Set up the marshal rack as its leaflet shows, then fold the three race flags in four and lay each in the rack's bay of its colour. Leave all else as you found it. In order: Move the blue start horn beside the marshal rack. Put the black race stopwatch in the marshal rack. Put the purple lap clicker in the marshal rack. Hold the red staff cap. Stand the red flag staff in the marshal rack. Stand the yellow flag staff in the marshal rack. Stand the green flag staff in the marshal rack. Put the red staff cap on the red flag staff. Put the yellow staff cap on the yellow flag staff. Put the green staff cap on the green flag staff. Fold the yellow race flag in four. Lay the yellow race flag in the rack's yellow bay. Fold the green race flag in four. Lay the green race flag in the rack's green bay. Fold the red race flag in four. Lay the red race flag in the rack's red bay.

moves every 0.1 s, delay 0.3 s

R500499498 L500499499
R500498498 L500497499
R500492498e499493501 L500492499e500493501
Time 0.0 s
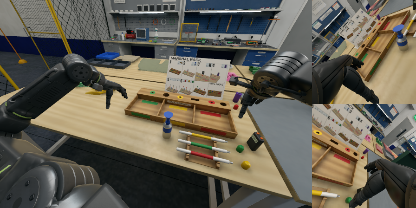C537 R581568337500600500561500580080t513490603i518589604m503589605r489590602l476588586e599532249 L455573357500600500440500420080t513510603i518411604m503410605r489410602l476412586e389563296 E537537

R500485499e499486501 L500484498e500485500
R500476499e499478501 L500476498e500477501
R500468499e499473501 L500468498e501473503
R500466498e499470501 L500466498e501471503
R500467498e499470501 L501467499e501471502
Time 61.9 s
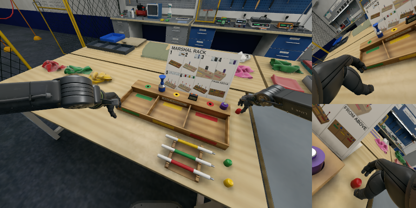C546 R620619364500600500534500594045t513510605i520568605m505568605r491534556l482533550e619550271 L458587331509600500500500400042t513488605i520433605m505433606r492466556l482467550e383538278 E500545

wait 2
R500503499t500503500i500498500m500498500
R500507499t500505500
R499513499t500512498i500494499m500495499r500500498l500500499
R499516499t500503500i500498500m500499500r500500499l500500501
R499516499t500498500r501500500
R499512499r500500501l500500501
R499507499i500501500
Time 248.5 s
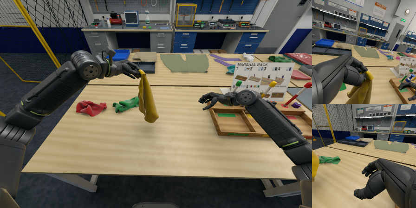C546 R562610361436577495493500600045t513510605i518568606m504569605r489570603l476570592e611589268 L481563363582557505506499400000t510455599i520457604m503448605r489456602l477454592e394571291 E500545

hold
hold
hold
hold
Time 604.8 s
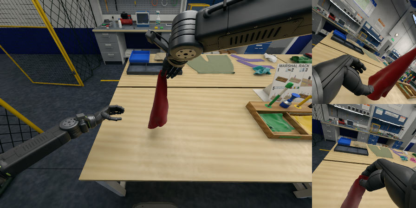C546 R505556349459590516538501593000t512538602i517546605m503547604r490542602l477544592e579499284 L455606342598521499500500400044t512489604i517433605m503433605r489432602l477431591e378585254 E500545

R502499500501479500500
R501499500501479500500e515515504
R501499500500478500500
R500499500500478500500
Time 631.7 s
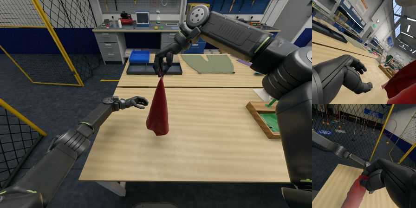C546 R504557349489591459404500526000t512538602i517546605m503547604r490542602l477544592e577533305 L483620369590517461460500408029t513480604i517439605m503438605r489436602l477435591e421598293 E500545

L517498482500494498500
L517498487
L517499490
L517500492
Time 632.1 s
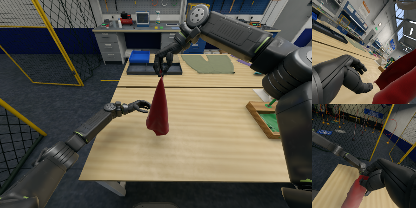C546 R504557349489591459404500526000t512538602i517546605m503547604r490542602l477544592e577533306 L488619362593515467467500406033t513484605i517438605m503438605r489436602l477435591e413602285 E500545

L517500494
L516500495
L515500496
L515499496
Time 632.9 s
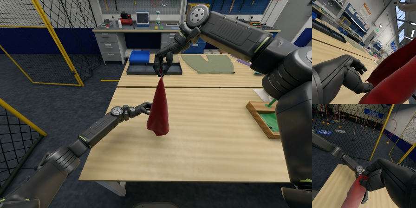C546 R504557349489591459404500526000t512538602i517546605m503547604r490542602l477544592e576533306 L498619359594514469468501405033t513484605i517438605m503438605r489436602l477435591e416605284 E500545

L503499499
hold
hold
hold
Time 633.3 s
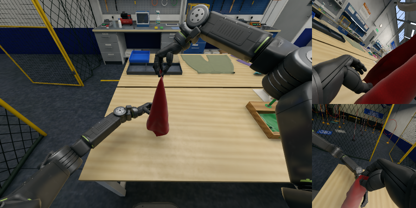C546 R504557349489591459404500526000t512538602i517546605m503547604r490542602l477544592e576533306 L501619358594514469468500405033t513484605i517438605m503438605r489436602l477435591e417605284 E500545

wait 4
L500500500
hold
hold
hold
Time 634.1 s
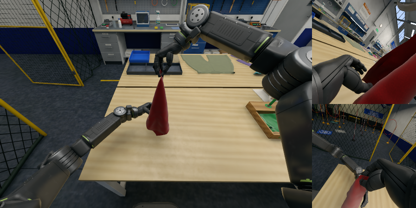C546 R504557349489591459404500526000t512538602i517546605m503547604r490542602l477544592e576533306 L501619358594514469468501405033t513484605i517438605m503438605r489436602l477435591e417605284 E500545

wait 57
Lt500496500i500503500m500503500r500503500l500504500
L501499499i500501500m501500500r500505500
L501500499t500492499i500503500m500501500
Lt500499500i501500500
Lt500496499i500502500m500502500
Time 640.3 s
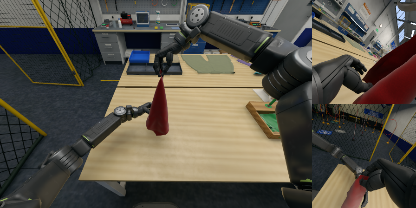C546 R504557349489591459404500526000t512538602i517546605m503547604r490542602l477544592e576533306 L501619359594514469468501405029t513481605i517439605m503439605r489439602l477438591e417605285 E500545

Lt500502500
Lt500498500m501500500r500503500l500504500
L501499499t500494499i500503500m500501500
Lt500498500i500504500m500504500r500503500
hold
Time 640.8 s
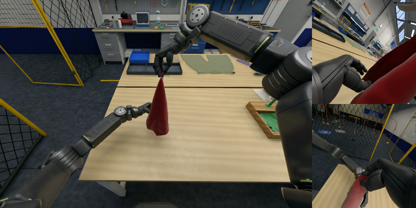C546 R504557349489591459404500526000t512538602i517546605m503547604r490542602l477544592e576533306 L501620359594514469468501405024t513478604i517441605m504440605r489443602l477441591e418605285 E500545

Lt500503501i500500501m500502500
Lt500497500i500501500
Lt500499500i500502500m500502500r500503500l500502500
L501500500t500497500i500504499m500504500l500503500
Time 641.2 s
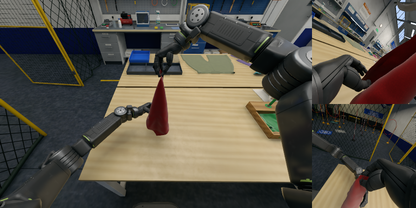C546 R504557349489591459404500526000t512538602i517546605m503547604r490542602l477544592e576533306 L501620359594514469468501405019t513476604i518444606m504444605r489445602l477443591e418605285 E500545

Li500503500m500504500
Lt500498500i500502500m500499500
Lt501493498i500504499m500500499
Lt500499500i500501500m500501500
Lt500496499i500502499m500503500r500503500l500503500
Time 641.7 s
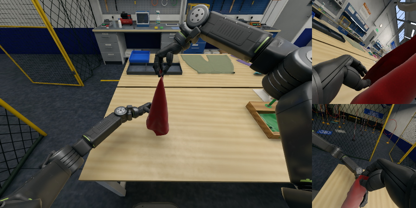C546 R504557349489591459404500526000t512538602i517546605m503547604r490542602l477544592e576533306 L502620359594514469468501405013t513473604i517448605m504447605r489448602l477446591e418606285 E500545

Lt499501501i500501501m500503501
Lt500501500i500499500m500499500
L500499500t500497500i500502500m500500499
Lt500499501m500503500r500502500l500502500
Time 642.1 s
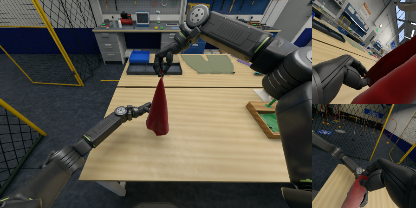C546 R504557349489591459404500526000t512538602i517546605m503547604r490542602l477544592e576533306 L502620359594514469468501405008t513470604i517450605m504448605r489449602l477447591e418606285 E500545

L501499500t500499500i500501500m500501500
Lt500495498i500503499m500502500
Lt499500500i500501500m500503500
L501499499t500498500m500501500
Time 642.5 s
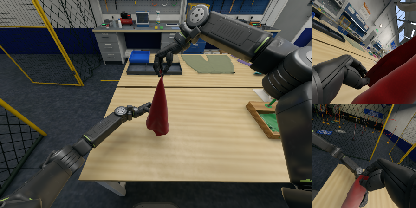C546 R504557349489591459404500526000t512538602i517546605m503547604r490542602l477544592e576533306 L502620359594514469468501405005t513469604i517452605m504449605r489451602l477450591e419605285 E500545

Lt501495499i500501500m500501500r500503500l500503500
Lt501489496i500504498m500501499
Lm500502499r500503500l500503500
hold
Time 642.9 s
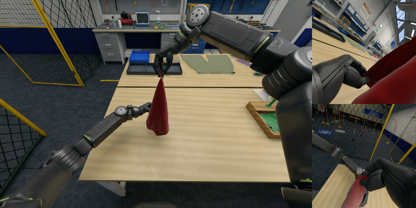C546 R504557349489591459404500526000t512538602i517546605m503547604r490542602l477544592e576533306 L502620359594514469468501405002t513467604i517453605m504451605r489452602l477451591e419605285 E500545

hold
Lt501494498
hold
hold
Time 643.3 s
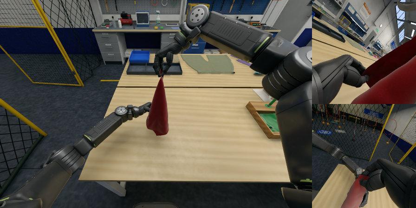C546 R504557349489591459404500526000t512538602i517546605m503547604r490542602l477544592e576533306 L502620359594514469468501405000t513463602i518453604m504452604r489456602l477454591e419605285 E500545

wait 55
L499499498
R505501499499502501500 L494497498500499502500e491494502
R509504499497504501500 L486494498501498505500
R515508499494508502500 L478489498502496509500
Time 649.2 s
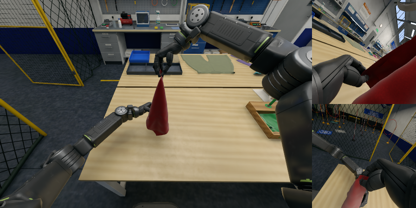C546 R504557349489591459404500526000t512538602i517546605m503547604r490542602l477544592e576533306 L502620359594514469468501405000t513462603i518453604m504452604r489456602l477454591e419605285 E500545

R519512499492510503500 L471485497503495512500
R521515499491512503500 L468482497504495514500
R522517499491512504500 L468480497504495514500
R521519499491511504500e521513492 L470479499504495515500
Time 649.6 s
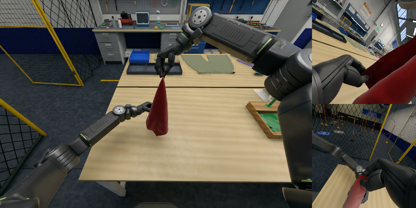C546 R507558349486589456405500531000t512538602i517546605m503547604r490542602l477544592e581535304 L498618359594520472471500404000t513462603i518452604m504452604r489456602l477454591e411601285 E500545

R520521499491510505500e519514493 L472478499503494515500
R518525499490509505500 L473477498503494516500
R516528498490509505500 L473476495502494516500
R515533498490509505500 L474474493502494516500
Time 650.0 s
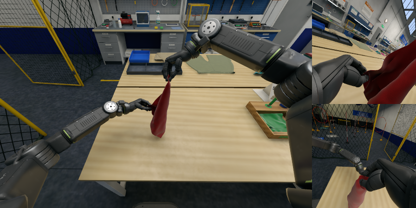C546 R513563349476583450410500543000t512538602i517546605m503547604r490542602l477544592e588539302 L488613359591536478477500403000t513462603i518452604m504452604r489456602l477454591e398589285 E500545

R514535498491509505500 L476473491502494516500e477450497
R512532498493508505500 L478471490502494517500e481453496
R509526498494506504500 L479469490502494517500e484459494
R506516498 L480468489501494517500
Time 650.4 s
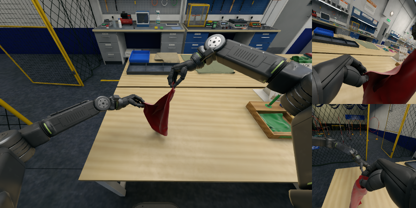C546 R518574349465575444415500553000t512538602i517546605m503547604r490542602l477544592e594546299 L478605358583554487485499401000t513462603i518452604m504452604r489456602l477454591e389574284 E500545

L482467487501494516500
L483467486501493516500
L485467485502494516500
L488471486502494514500
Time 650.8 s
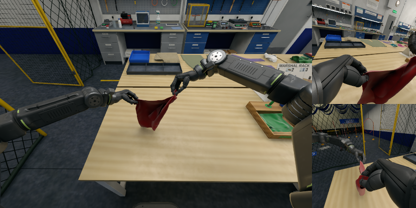C546 R520580349460571442418500557000t512538602i517546605m503547604r490542602l477544592e596550298 L472597356574567492491498400000t513462603i518452604m504452604r489456602l477454591e384562281 E500545

L491477488501496511500
L496486492501497507500
R500500499
hold
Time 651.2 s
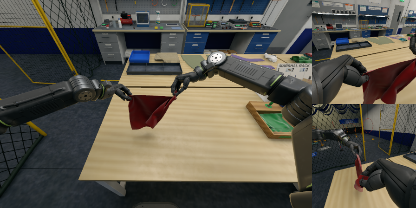C546 R521581349460571442418500557000t512538602i517546605m503547604r490542602l477544592e596550298 L467588352562578499499500400000t513462603i518452604m504452604r489456602l477454591e381556278 E500545

hold
hold
hold
hold
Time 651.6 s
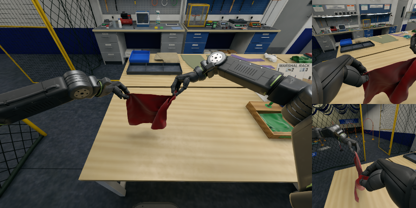C546 R521581349460571442418500557000t512538602i517546605m503547604r490542602l477544592e596550298 L466585351559581500500500400000t513462603i518452604m504452604r489456602l477454591e381555278 E500545

hold
hold
hold
hold
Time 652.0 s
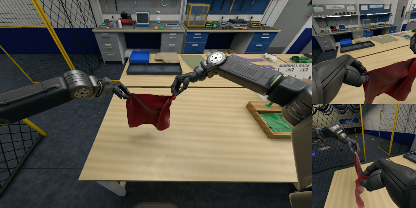C546 R521581349460571442418500557000t512538602i517546605m503547604r490542602l477544592e596550298 L466585351559581500500500400000t513462603i518452604m504452604r489456602l477454591e381555278 E500545

hold
hold
hold
hold
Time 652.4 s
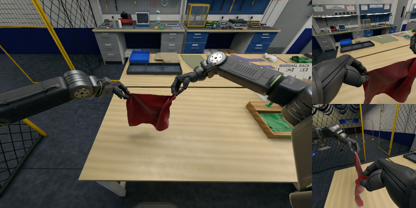C546 R521581349460571442418500557000t512538602i517546605m503547604r490542602l477544592e596550298 L466585351559581500500500400000t513462603i518452604m504452604r489456602l477454591e381555278 E500545

R499499499
hold
hold
hold
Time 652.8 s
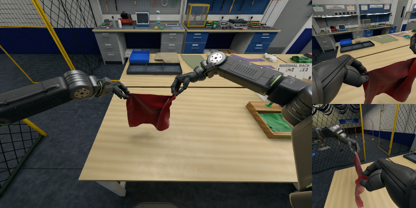C546 R521581349460571442418500557000t512538602i517546605m503547604r490542602l477544592e596550298 L466585351559581500500500400000t513462603i518452604m504452604r489456602l477454591e381555278 E500545

hold
hold
hold
hold
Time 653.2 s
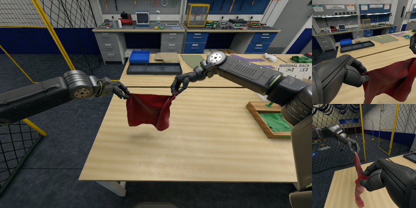C546 R520581349460571442418500557000t512538602i517546605m503547604r490542602l477544592e596550298 L466585351559581500500500400000t513462603i518452604m504452604r489456602l477454591e381555278 E500545

hold
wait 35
R500499496503502501500 L500499499499501500500
R500499493506505503500 L500499500499502500500
R500499491509506504500 L500499500499503500500
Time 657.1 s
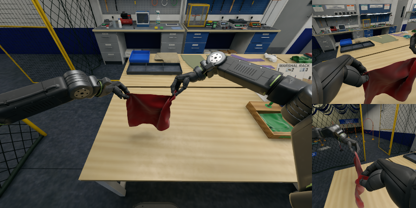C546 R520581349460571442418500557000t512538602i517546605m503547604r490542602l477544592e596550298 L466585351559581500500500400000t513462603i518452604m504452604r489456602l477454591e381555278 E500545

R501499490509507505500 L500499500
R500499491509507505500 L501499500500502500500
R499500491509507505500 L500499501500502500500
R499500491509507506500e515503485 L500499502
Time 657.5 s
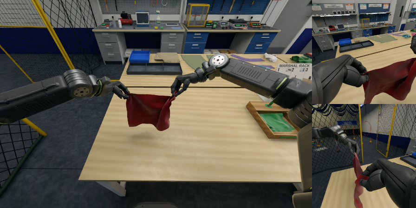C546 R520581347454573450421493561000t512538602i517546605m503547604r490542602l477544592e601551295 L466585351559581498498499400000t513462603i518452604m504452604r489456602l477454591e381555279 E500545

R499500491509507506500 L499499502501502500500
R499500491508507506500
R499500491508507506500 L499499500500502500500
R498500491508507506500 L499499501
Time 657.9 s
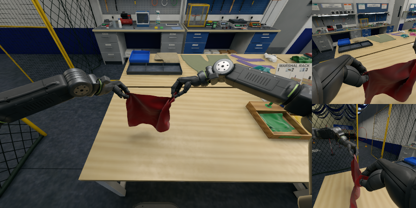C546 R519581345446575461427482566000t512538602i517546605m503547604r490542602l477544592e606552289 L466585352559581497496499400000t513462603i518452604m504452604r489456602l477454591e382555279 E500545

R499500491508507506500 L499499502500502500500
R499500492507507506500
R499499491507507506500 L500499501
R499500491506508506500 L500499500500502500500
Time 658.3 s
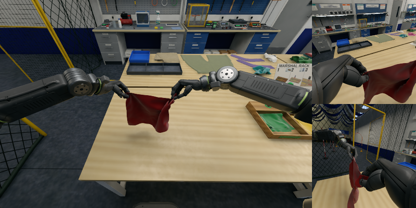C546 R519581343439574472434472569000t512538602i517546605m503547604r490542602l477544592e610554285 L465585352559581496494499400000t513462602i518452604m504452604r489456602l477454591e382555279 E500545

R499500490506508506500 L500498500
R498500490506508506500 L500498500500502500500
R498500491506507507500 L500499501
R498500491506507507500 L499499501500502500500
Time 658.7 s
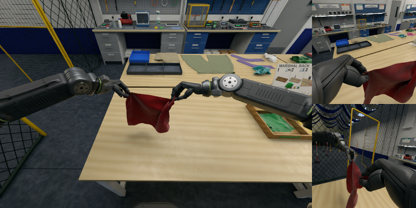C546 R518581341432572483442462572000t512538602i517546605m503547604r490542602l477544592e614555280 L465585353559581495492499400000t513462602i518452604m504452604r489456602l477454591e382555280 E500545

R499500491506507507500 L499499501
R499500491505508506500 L499499501500502500500
R499500492505508506500 L499499501
R499500492504508507500
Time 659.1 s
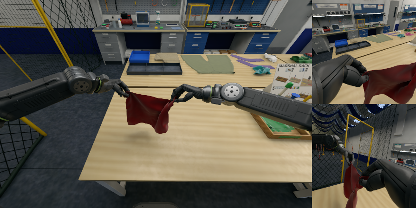C546 R517582339426567495452453574000t512538602i517546605m503547604r490542602l477544592e616558276 L465585354558581493490499401000t513462602i518452604m504452604r489456602l477454591e382555280 E500545

R498500492504507507500 L499499501501502500500
R498500492505507506500
R498500493507506505500 L500499500500502500500
R499500494509506504500 L501500500500502500500
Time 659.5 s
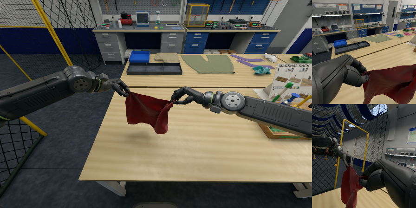C546 R517582337422562503461447575000t512538602i517546605m503547604r490542602l477544592e618559273 L465585354558581493489499401000t513462602i518452604m504452604r489456602l477454591e383555280 E500545

R499500496510505503500 L501500501
R500500497511504502500 L500499501500502500500
R499500497511504501500 L499499501
R499500497512504501500
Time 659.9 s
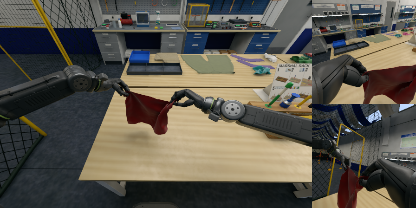C546 R516582336419557515469438572000t512538602i517546605m503547604r490542602l477544592e619563271 L465585355558581492486499401000t513462602i518452604m504452604r489456602l477454591e383556281 E500545

R499500498512504501500 L499499500500501500500
R499500498512504502500e498520495 L499499500
R500500497511504502500 L500499500500501500500
R500500497511504502500e497521494 L500499500
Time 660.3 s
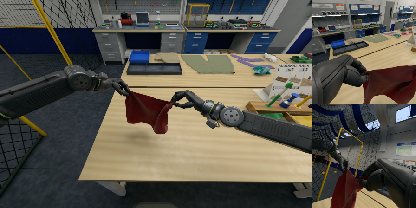C546 R516582336420554526473429565000t512538602i517546605m503547604r490542602l477544592e619567269 L465585355558581491485499401000t513462602i518452604m504452604r489456602l477454591e383556281 E500545

R500500497511504502500 L500499500
R499501497511503503500 L500499501500501500500
R499501497511503503500
R499500497512503501500 L500499501
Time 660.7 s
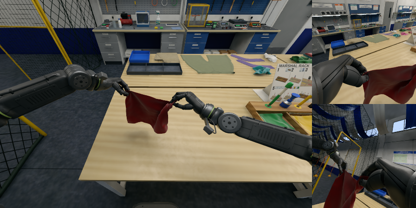C546 R516582336420549534477422558000t512538602i517546605m503547604r490542602l477544592e618573267 L465585355558581490484499401000t513462602i518452604m504452604r489456602l477454591e383556281 E500545

R500499498513502499500 L499499501501501500500
R500499497514501496500
R500499497515500494500
R499500498515499492500 L499499500500501500500
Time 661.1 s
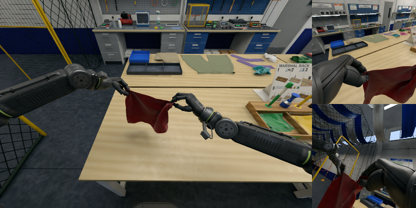C546 R516582335420543543480415548000t512538602i517546605m503547604r490542602l477544592e618578265 L465584356558581489483499401000t513462602i518452604m504452604r489456602l477454591e384556282 E500545

R499500498515499491500
R499500499515499491500 L500499500
R500500499515499491500 L500498500500501500500
R500500499516499491500 L500498500
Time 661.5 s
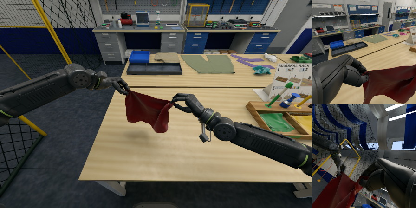C546 R516582335423541549473410533000t512538602i517546605m503547604r490542602l477544592e617578265 L464584357558581489482499402000t513462602i518452604m504452604r489456602l477454591e384556282 E500545

R500500499516499491500 L500498500500501500500
R499500498516499491500 L500499500
R499500498516499490500 L499499500500501500500
R499500498515499490500 L499499500
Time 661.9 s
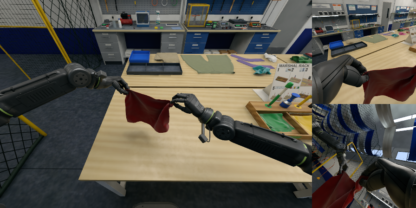C546 R517582336427540556463409517000t512538602i517546605m503547604r490542602l477544592e617578266 L464584357558581489481499402000t513462602i518452604m504452604r489456602l477454591e384556282 E500545

R499500498516499491500 L499499500500501500500
R499499499516499491500
R500500498516499491500 L500499500500501500500
R500499498516499490500 L500499501
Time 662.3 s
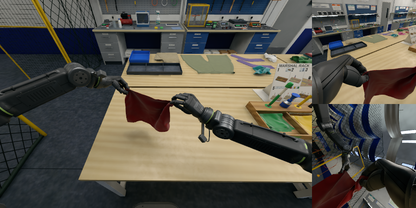C546 R516582336431537562454411501000t512538602i517546605m503547604r490542602l477544592e617576267 L464584357557581488480499402000t513462602i518452604m504452604r489456602l477454591e384556282 E500545

R500500498515499490500 L499499501
R499500498516499490500 L499499500500501500500
R499500498516499491500 L499499500
R499501497516499491500 L499499500
